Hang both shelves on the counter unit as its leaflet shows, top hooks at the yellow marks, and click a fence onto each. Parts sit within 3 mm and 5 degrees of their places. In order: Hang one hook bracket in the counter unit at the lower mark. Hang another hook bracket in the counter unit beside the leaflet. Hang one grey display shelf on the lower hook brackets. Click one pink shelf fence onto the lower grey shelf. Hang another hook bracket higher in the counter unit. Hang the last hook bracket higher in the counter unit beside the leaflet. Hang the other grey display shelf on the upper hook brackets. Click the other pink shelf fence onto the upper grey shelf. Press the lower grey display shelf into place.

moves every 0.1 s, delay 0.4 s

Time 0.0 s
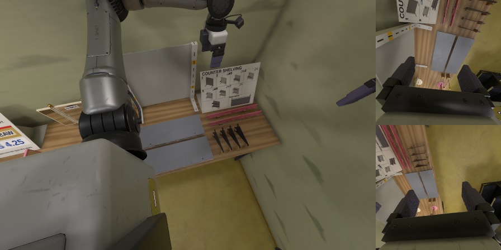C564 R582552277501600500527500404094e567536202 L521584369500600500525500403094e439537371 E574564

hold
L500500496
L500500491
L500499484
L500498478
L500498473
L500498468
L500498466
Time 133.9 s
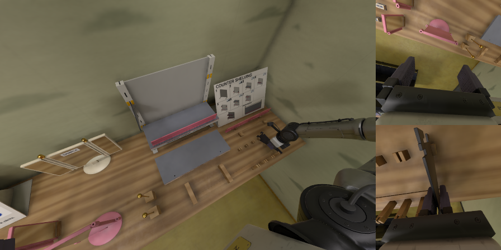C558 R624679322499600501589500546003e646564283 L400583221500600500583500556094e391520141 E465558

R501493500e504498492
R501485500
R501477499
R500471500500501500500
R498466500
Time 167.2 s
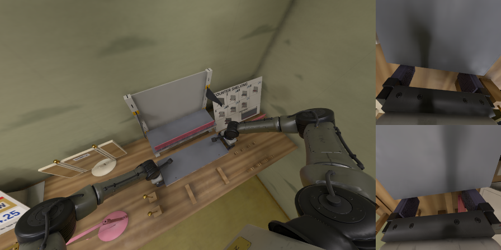C557 R560703334494600497455500589094e618603310 L455704283505600503543500410094e407608236 E465558

R491498497
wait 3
R491496497 L509495504
R490492497 L509491504
R490486497 L509485504
R490481497 L509480505
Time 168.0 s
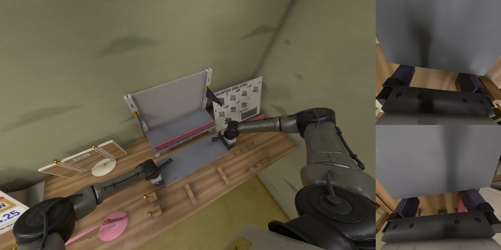C557 R560703334494600497455500589094e618603310 L455704283505600503543500410094e407608236 E465558

R490477497 L510476505
R491475496 L510473505
R490473496 L509472504
R490472496 L509471504
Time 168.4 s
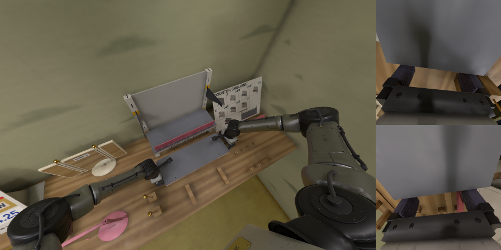C557 R560698334494600497455500589094e619600309 L455699283505600503544500410094e405605236 E465558

R490472497 L509471505
R491472497 L510471505
R491472497 L509471504
R491473496 L509471504
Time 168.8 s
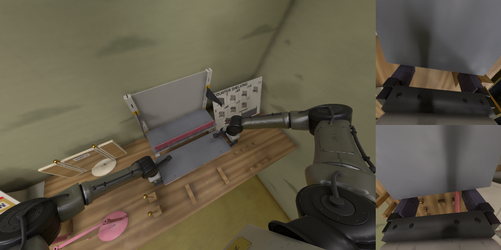C557 R560688334495600497455500589094e623594308 L455688283505600503543500410094e402599235 E465558

R491472497 L509471504
R491472497 L509471504
R492472497 L508471505
R491472497 L508471504
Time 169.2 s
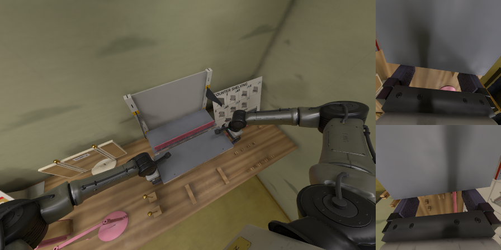C557 R561676335494600497455500589094e627589306 L456677283505600503543500410094e399592235 E465558

R492471496500500502500 L508471504
R492471496 L508471504
R492472497 L509473502501499498500
R492472497 L509472502
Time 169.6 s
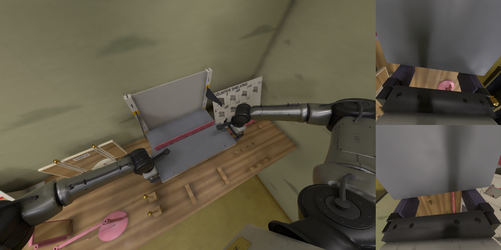C557 R561665335494600497455500589094e630584304 L456666283505600503543500410094e397586234 E465558

R492473497499500503500 L508471503
R493473497 L507471505501500499500
R493473497 L507471504
R493472497 L508471504
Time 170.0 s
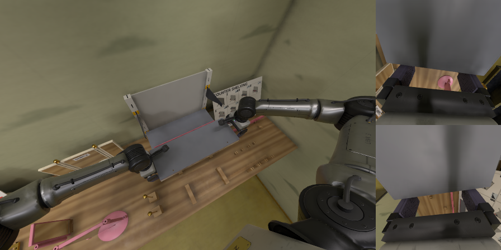C557 R561652335495600498455500589094e632580302 L456653283505600503544501410094e395580233 E465558

R493473497 L507471504
R492473497 L507472504
R492474498 L506473505
R491476500 L505475507
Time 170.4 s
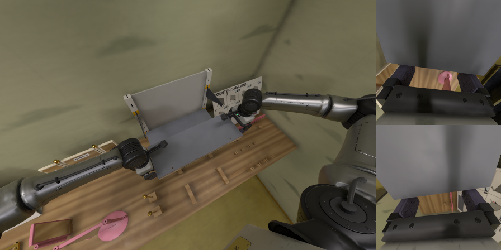C557 R561642335494600498455499589094e635577300 L456644283505600504544501410094e394573232 E465558

R490479503 L504478509
R489482506 L503481512
R488486509 L501485515
R486489512 L500488518
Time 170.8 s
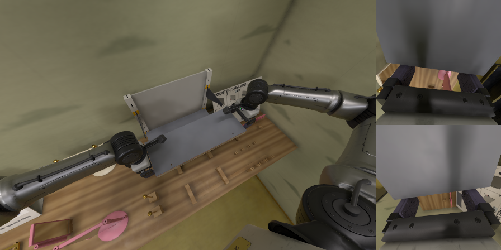C557 R561631336494600498455499589094e635575299 L456632284505600504543501410094e393568231 E465558

R485492514 L498491520
R483494517 L497493523
R482496519 L496496524
R482498521 L495497526
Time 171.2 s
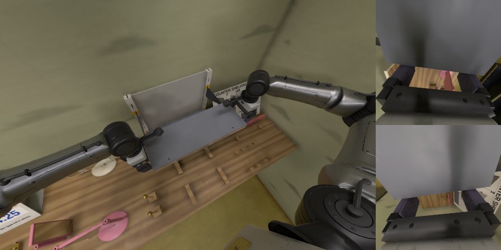C557 R559626340494600497455500589094e633576302 L454627289505600503543501410094e394565232 E465558

R481499521 L495498526
R481499521 L495499527
R481498521 L495499527
R481498521 L496498527
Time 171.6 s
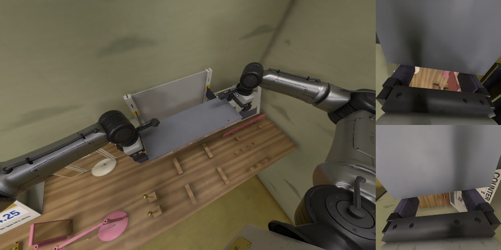C557 R554625349494600497455500589094e627580308 L450626298505600503543501410094e396566234 E465558

R481498521 L496498526
R481499521 L496498526
R481499520 L496498526
R482498518 L497498524
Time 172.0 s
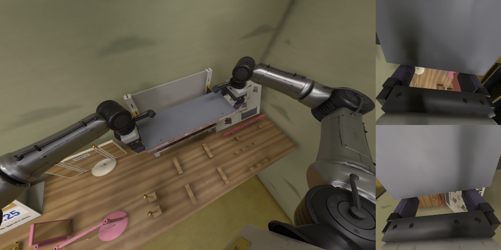C557 R550625360494600497455500589094e619583314 L445626308505600503543501410094e400568238 E465558

R484498514 L499498520
R486498510 L502498516
R488498505 L504499512
R490498501
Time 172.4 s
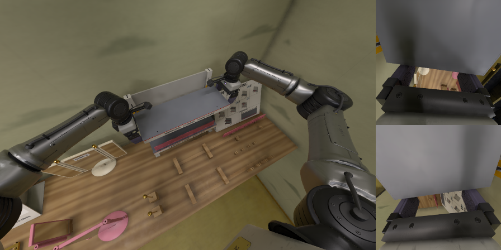C557 R545625369494600497455500589094e611586319 L440626318505600503543501410094e404570243 E465558

L508498504
hold
hold
R491498497 L509498504
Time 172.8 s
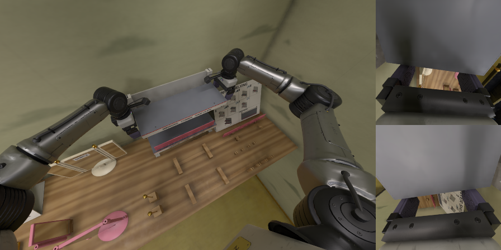C557 R543625373494600497455500589094e607587321 L438626322505600503543501410094e406571245 E465558

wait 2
R491499497
R491500498 L508500504
R491501498 L508501505
R490503499 L508502505501499499500
R490503499 L508502505
R490503499 L508503505
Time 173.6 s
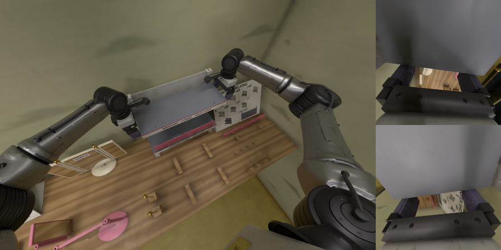C557 R543625373494600498455499589094e607587321 L438626322505600503543501410094e406571245 E465558

R491503499 L508503506
R491504500 L508503506
R490503499 L508502506
R490502498 L508502505
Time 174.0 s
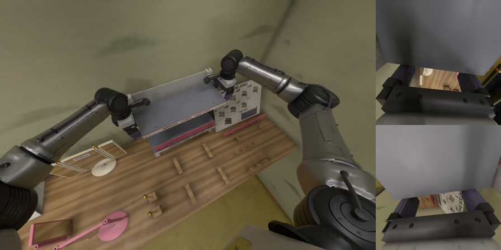C557 R543627374494600498455499589094e606587321 L438628322505600503543501410094e407572245 E465558

hold
L509499504
R491499497
hold
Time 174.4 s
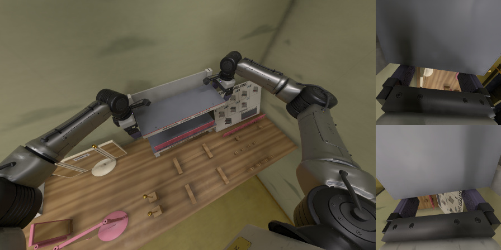C557 R542629375494600498455499589094e605588322 L437630323505600504543501410094e408573246 E465558

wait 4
R491499497 L509499504
R491500497 L509500504
R490503499499499503500 L509500504
R490503499 L509501504
R490502498 L509502504
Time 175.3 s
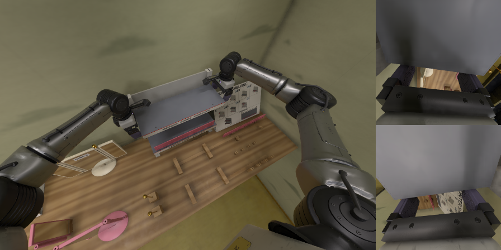C557 R542629375494600498455499589094e605588322 L437630324505600504543501410094e408574246 E465558

R491501497 L510501503501499499500
R491502497 L509501503
R500499500500500500500 L500499501500500500500
hold
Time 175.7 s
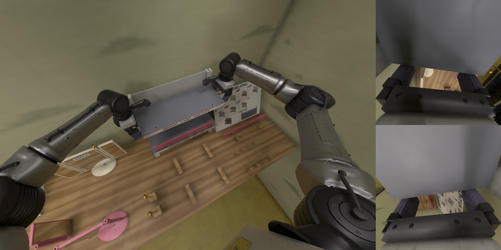C557 R542631375493600497455499589094e605589322 L437632324505600504544501410094e408574246 E465558

hold
hold
R499500500
hold
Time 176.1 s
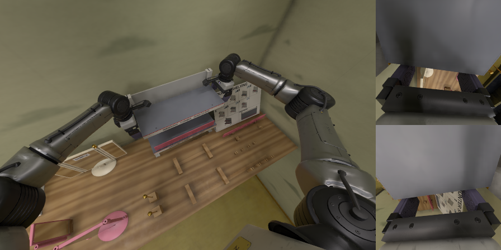C557 R542631376493600498455499589094e605589322 L437632324504600504543502410094e408574246 E465558

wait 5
R501500500 L497500498
R503499501 L493500495
R506499503 L487498492
R508500504 L486496490
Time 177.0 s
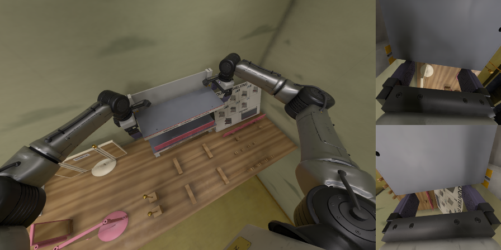C557 R542631376493600498455499589094e605589322 L437632324504600504544501410094e408574246 E465558

R509500504 L487492487
R510499504 L490488485
R510499503 L493485484
R510499503 L496483484
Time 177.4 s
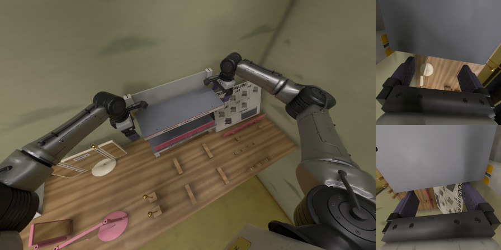C557 R544631377493600498455499589094e606589321 L432631321505600504544501410094e404574243 E465558

R511499502 L496482483e488486486
R512500502 L496482482
R511500502 L496482482
R511500502 L497483483
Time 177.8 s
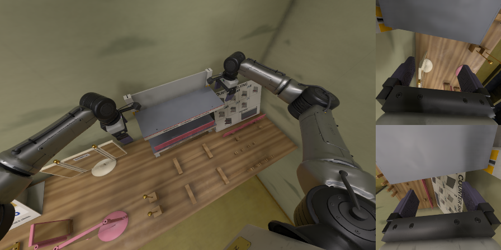C557 R548631378493600498455499589094e608588321 L429625314505600504544502410094e398570236 E465558

R511500502 L497484484
R510500501 L497486486
R507500501 L497489489
R504500501 L499492492
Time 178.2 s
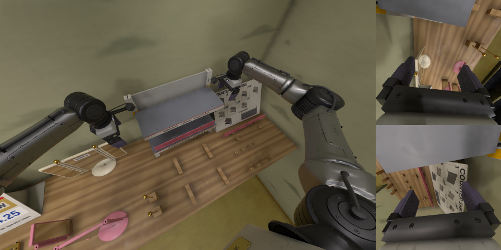C557 R553631379493600498455499589094e610587319 L428617306505600504544502410094e393565230 E465558

R502500501 L499496496
R501500500
hold
hold
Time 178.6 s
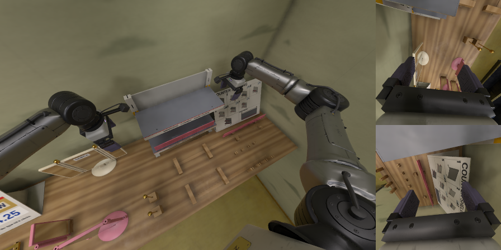C557 R556631380493600498455499589094e612587318 L426612301505600504544502410094e390563226 E465558

R504505499500500500460
R509511499500500500460
R515517498500500499460
R519521497500500499460
R522526496500500499460
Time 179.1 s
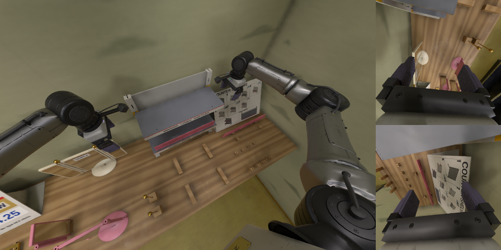C557 R557631379493600498455499589094e612587318 L426612301505600504544501410094e390563225 E465558

R524529496500500499460
R525531496500500499468
R525531496
R525531495
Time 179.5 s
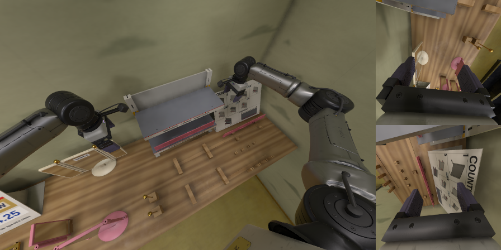C557 R564639378494600498455499589066e617588315 L426612301505600504544501410094e390563225 E465558

R525530495501500499500
R525529496
R524529497
R524528497
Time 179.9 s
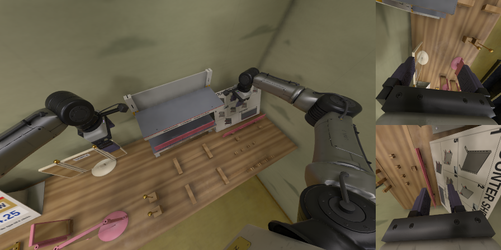C557 R574652377495600498454500589031e621589311 L426612301505600504544501410094e390563225 E465558

R525528496500500499500
R525529495
R525529495501500499500
R524530495
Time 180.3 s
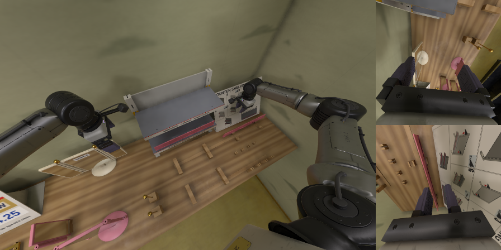C557 R586667375496600498454500589030e624591309 L426612301505600504544501410094e390563225 E465558

R523529496501500499500
R521527497
R519524497500501499500e496507501
R515519498
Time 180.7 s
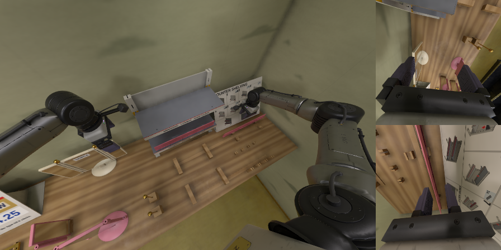C557 R596678373497600499454500589030e625594307 L426612301505600504544501410094e390563225 E465558

R511513499
R506508498
hold
hold
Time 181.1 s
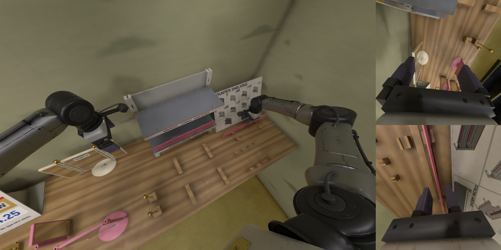C557 R605689371499600499455500589030e623598307 L426612301505600504544501410094e390563225 E465558

hold
hold
R500503500
R500507500
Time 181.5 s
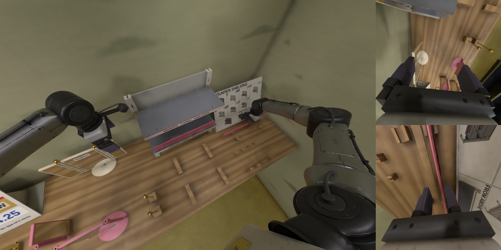C557 R607692371499600499455500589030e623599307 L426612301505600504544501410094e390563226 E465558

R500512500
R500515501500499500500
R500517501
R499518501
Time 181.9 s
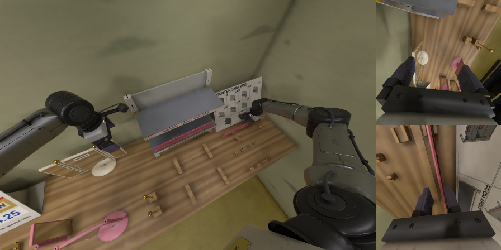C557 R607693371499600499455500589030e622600307 L426612301505600504544501410094e390563225 E465558

R500518502
R501516502
R500513501
R500510500
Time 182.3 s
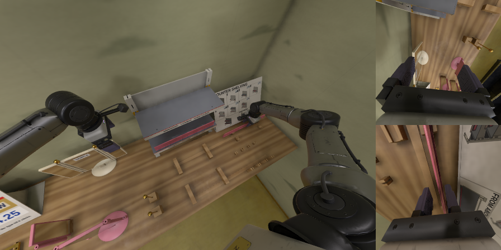C557 R607701371499600499454500589030e618605308 L426612301505600504544501410094e390563225 E465558

R500505500
hold
R500500500
hold
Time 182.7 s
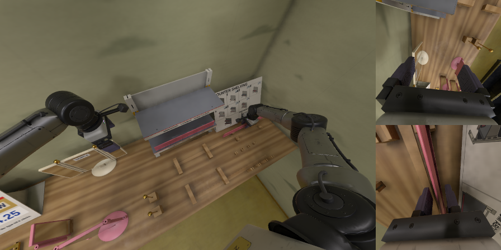C557 R607706372499600499455500589030e614610309 L426612301505600504544501410094e390563225 E465558

hold
R500500500500500499470
hold
hold
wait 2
